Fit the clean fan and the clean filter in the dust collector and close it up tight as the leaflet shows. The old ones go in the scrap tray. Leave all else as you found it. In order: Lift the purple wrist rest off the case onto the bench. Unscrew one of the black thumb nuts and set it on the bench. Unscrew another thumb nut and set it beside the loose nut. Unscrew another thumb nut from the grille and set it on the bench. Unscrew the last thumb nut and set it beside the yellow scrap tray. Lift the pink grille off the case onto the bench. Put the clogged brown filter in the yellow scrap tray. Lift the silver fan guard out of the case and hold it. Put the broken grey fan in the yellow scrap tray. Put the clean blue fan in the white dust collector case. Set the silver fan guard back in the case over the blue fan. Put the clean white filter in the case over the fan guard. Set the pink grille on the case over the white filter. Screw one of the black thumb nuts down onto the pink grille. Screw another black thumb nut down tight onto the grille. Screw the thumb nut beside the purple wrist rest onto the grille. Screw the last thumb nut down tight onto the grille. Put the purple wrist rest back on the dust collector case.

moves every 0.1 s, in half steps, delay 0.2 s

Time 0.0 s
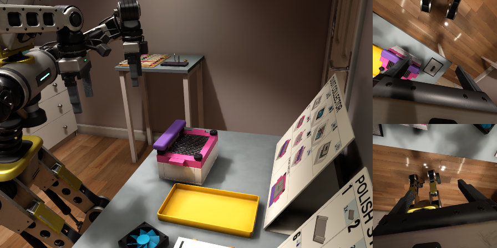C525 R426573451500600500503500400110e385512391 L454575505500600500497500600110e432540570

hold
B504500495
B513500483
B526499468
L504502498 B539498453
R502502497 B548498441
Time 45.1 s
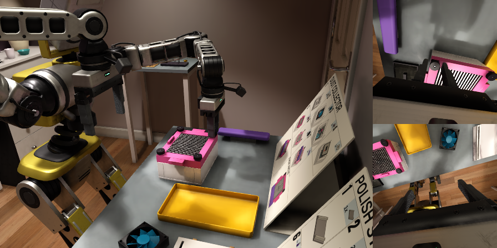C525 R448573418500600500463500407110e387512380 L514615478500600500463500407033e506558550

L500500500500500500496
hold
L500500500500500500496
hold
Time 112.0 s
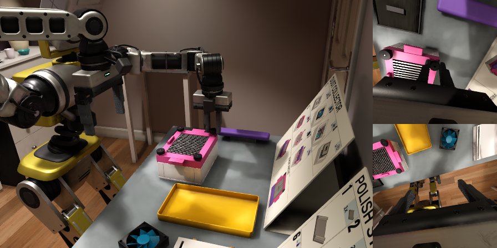C525 R448573418500600500463500407110e387512380 L514613478501600500593499464023e506573548

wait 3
L500490500500500500514
L500478500500500500511e502476501
L503468502e502460505
L507466508e502456508
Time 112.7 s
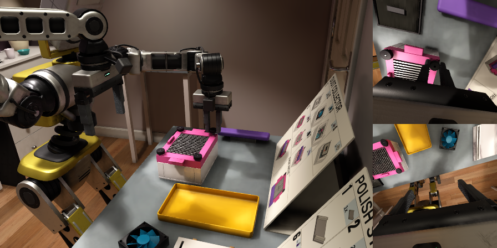C525 R448573418500600500463500407110e387512380 L514612478501600500593499464037e506572548

L517476523e495466525
L526488540
L534500549
L537512553499500502500
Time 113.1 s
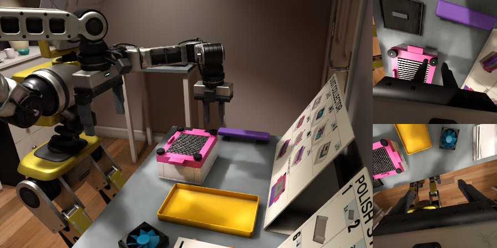C525 R448573418500600500463500407110e387512380 L516606481501600500593499464034e506564551

L535520548
L530528540
L518546524
L507562511
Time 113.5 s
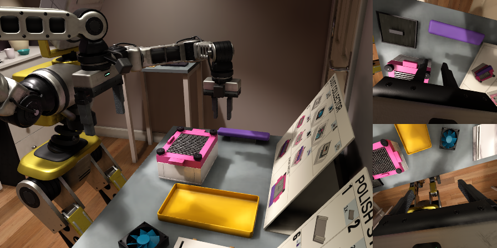C525 R448573418500600500463500407110e387512380 L524607491500600500593500464034e503565560

L502568501
L501566498500498500500
L501560498
L500552500
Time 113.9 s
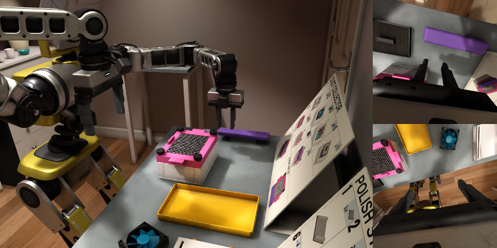C525 R448573418500600500463500407110e387512380 L526620495500600500593500464034e502570563

L500538500
L500528500
L502514501
hold
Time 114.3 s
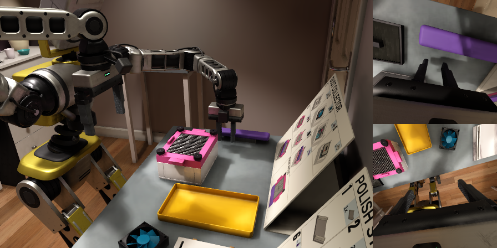C525 R448573418500600500463500407110e387512380 L526631495500600500594500465034e502575562

hold
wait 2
L498502499
L498504499
L498504499
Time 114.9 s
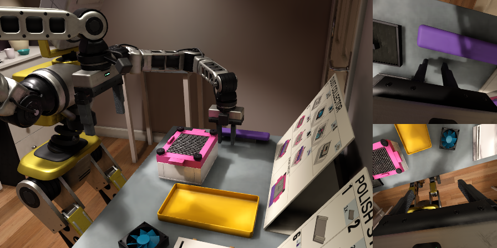C525 R448573418500600500463500407110e387512380 L526633495500600500594500465034e501575562

L498504499
L498508499
L499508502
L499508502
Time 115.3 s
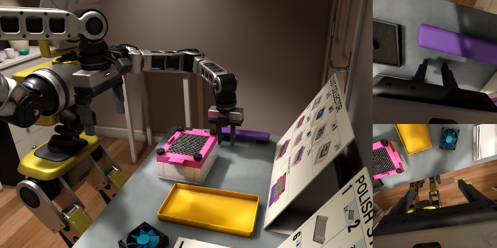C525 R448573418500600500463500407110e387512380 L526634494500600500594500465034e501576562

L500506500
hold
hold
L500500500
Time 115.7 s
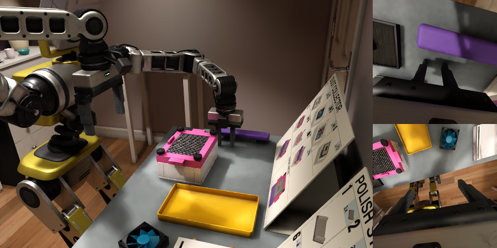C525 R448573418500600500463500407110e387512380 L526635494500600500594500465034e501577562

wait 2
L500490500
L499478502
L499464502
L500454500
L498444499
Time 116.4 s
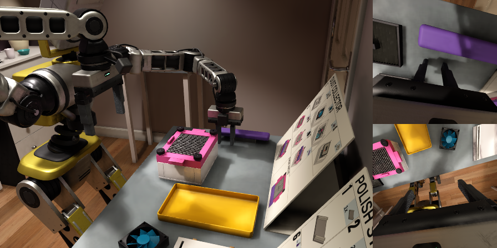C525 R448573418500600500463500407110e387512380 L526632495500600500594500465034e501576563

L498434499
L499428502
L500430500502502501504
L493442492
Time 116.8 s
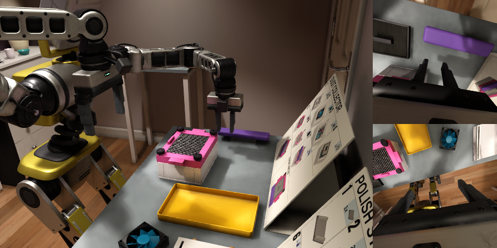C525 R448573418500600500463500407110e387512380 L526619495500600500594500465034e502571563

L485458478500500500497
L474476460
L464490445
L459498442
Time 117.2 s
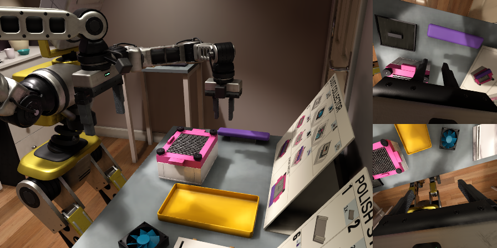C525 R448573418500600500463500407110e387512380 L523608492500600500593500464035e503566560

L461504448
L472518464
L489530480
L498532492
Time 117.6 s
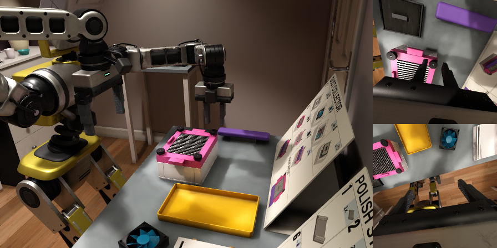C525 R448573418500600500463500407110e387512380 L515608480500600500593500464035e506566551

L499526497
L500514500
hold
hold
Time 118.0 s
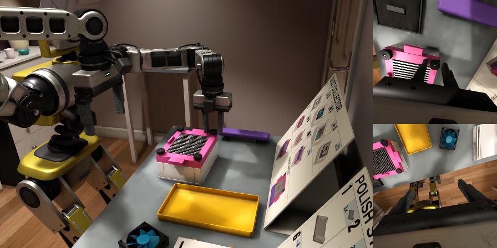C525 R448573418500600500463500407110e387512380 L514614478500600500593500464035e506569549

hold
L500500500500500500496
hold
L500500500500500500496
hold
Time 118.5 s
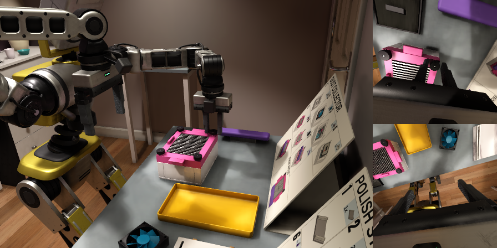C525 R448573418500600500463500407110e387512380 L514614478500600500593500464031e506569549

L500500500500500500496
hold
L500500500500500500496
hold
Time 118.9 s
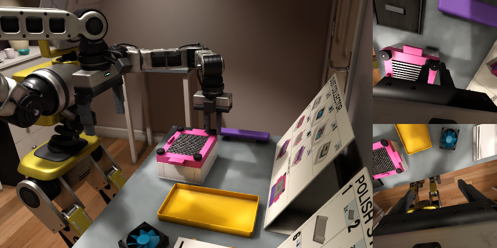C525 R448573418500600500463500407110e387512380 L514614478500600500593500464024e506569549

L500500500500500500496
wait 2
L500498500
L500496500
L500492500
L498490499
L500500500
L500504500
hold
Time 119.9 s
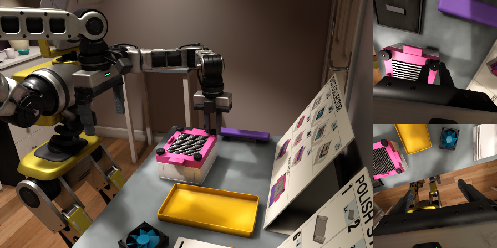C525 R449573418500600500463500407110e387512380 L514613478500600500593500464023e506569549

hold
hold
hold
hold
L498500499
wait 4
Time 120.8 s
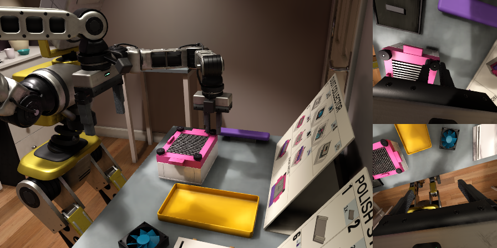C525 R448573418500600500463500407110e387512380 L514614478500600500593500464023e506569549

hold
hold
L500500500
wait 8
L500500500500500500515
L500500500500500500513
hold
hold
hold
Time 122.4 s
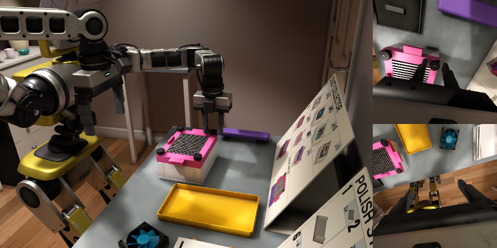C525 R448573418500600500463500407110e387512380 L514614478500600500593500464036e506569549

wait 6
L500500500500510500500
L500500500500534500500
L500500500500554500500
L500500500500560500500
L500500500500560500500
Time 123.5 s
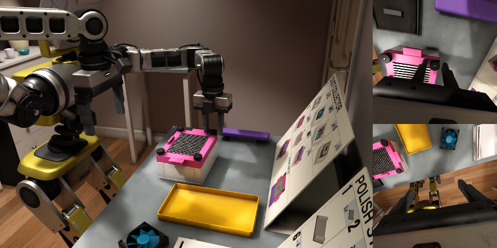C525 R448573418500600500463500407110e387512380 L514614478500600500589500454036e506569549

L500500500500562500500
L500500500500562500500
L500500500500560500500
L500500500500560500500
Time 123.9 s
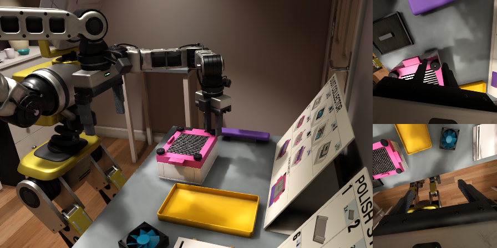C525 R448573418500600500463500407110e387512380 L514614478500600500559500419036e506569549

L500500500500562500500
L500500500500562500500
L500500500500562500500
L500500500500562500500
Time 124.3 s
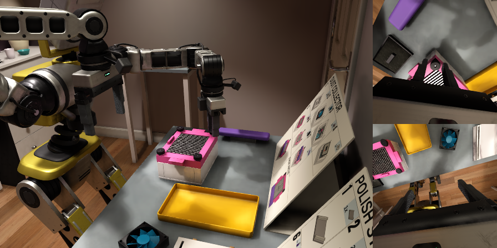C525 R448573418500600500463500407110e387512380 L514614478500600500516500401036e506569549

L500500500500560500500
L500500500500560500500
L500500500500562500500
L500500500500562500500
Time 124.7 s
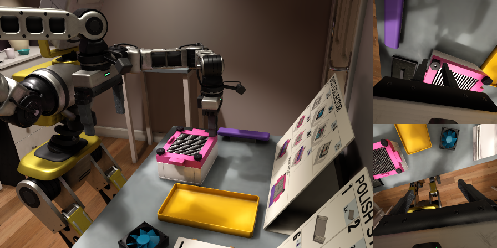C525 R448573418500600500463500407110e387512380 L514614478500600500470500404036e506569549

L500500500500560500500
L500500500500560500500
L500500500500562500500
L500500500500562500500
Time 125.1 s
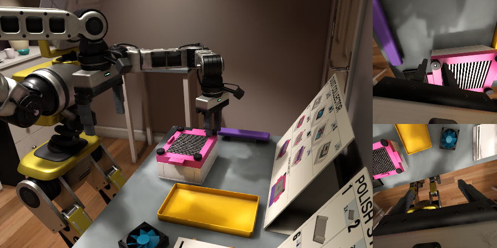C525 R448573418500600500463500407110e387512380 L514614478500600500431500428036e506569549

L500500500500562500500
L500500500500562500500
L501500498500560500500
L500500500500560500500
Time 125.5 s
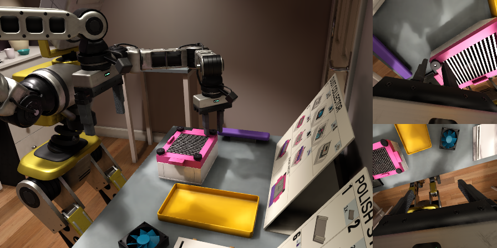C525 R448573418500600500463500407110e387512380 L514614478500600500406500467036e506569549

L500500500500562500500
L500500500499562502500
L500500500499552502500
L500500500500528500500
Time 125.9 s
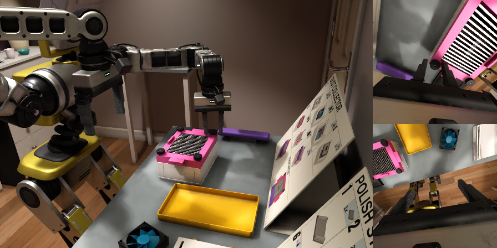C525 R448573418500600500463500407110e387512380 L514614478500600500401500513036e506569549

hold
L500500500
hold
hold
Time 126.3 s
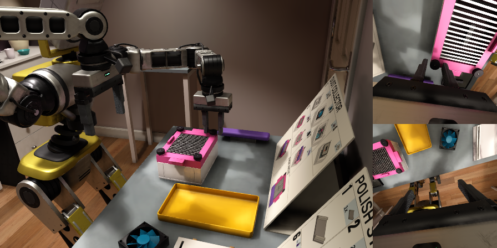C525 R448573418500600500463500407110e387512380 L514614478500600500407500536036e506569549

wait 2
L500500500500500500496
hold
L500500500500500500496
hold
L500500500500500500496
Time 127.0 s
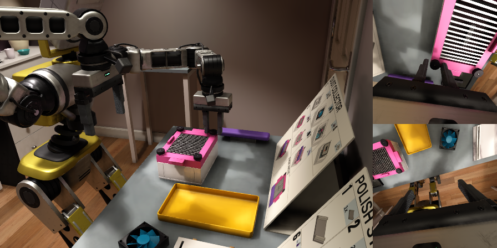C525 R448573418500600500463500407110e387512380 L514614478500600500407500536029e506569549

hold
L500500500500500500496
hold
L500500500500500500496
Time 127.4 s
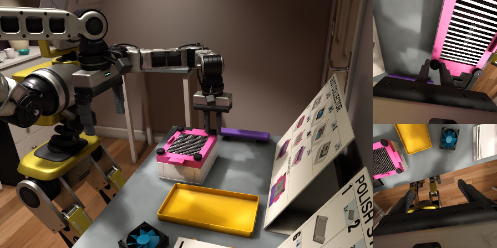C525 R448573418500600500463500407110e387512380 L514614478500600500407500536023e506569549

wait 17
L500500500500494500500
L500500500500482500500
L500500500500474500500
L500500500500470500500
L500500500500470500500
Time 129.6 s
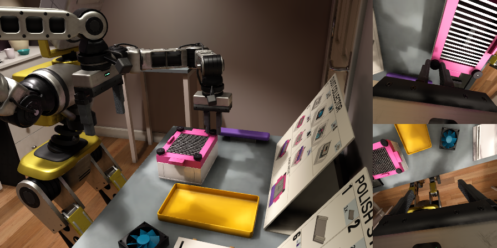C525 R448573418500600500463500407110e387512380 L514614478500600500405500530023e506569549

L500500500500470500500
L500500500500470500500
L500500500500470500500
L500500500500470500500
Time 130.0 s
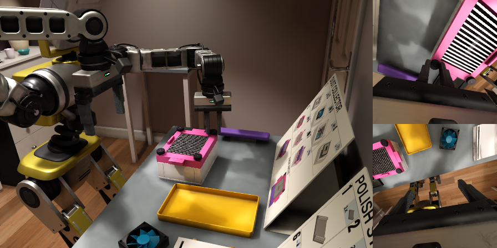C525 R448573418500600500463500407110e387512380 L514614478500600500400500508023e506569549

L500500500500470500500
L500500500500470500500
L500500500500468500500
L500500500500468500500
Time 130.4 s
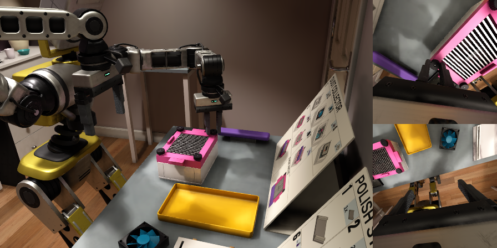C525 R448573418500600500463500407110e387512380 L514614478500600500401500485023e506569549

L502500501500470500500
L502500501500470500500
L502500501500470500500
L500500500501470498500
